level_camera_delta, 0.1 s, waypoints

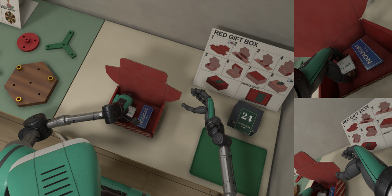R 200 1044 452, -79 34 51, 55 1 84, 60, tips 15 9 125, 21 84 126, 4 84 125, -12 85 122, -27 87 109. L -63 1193 454, 0 100 0, -40 0 -92, 75, tips 15 -2 125, 21 -91 126, 4 -92 125, -13 -92 122, -28 -93 108. Base. Camera 1226, 2 92 40, 100 -2 0

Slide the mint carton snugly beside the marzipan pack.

R500500500499499499501t500500500i500501500m500500500r500500500l499500500 L500500500500499500481t500489500i500510500m500512500r500511500l500512501 B500500500
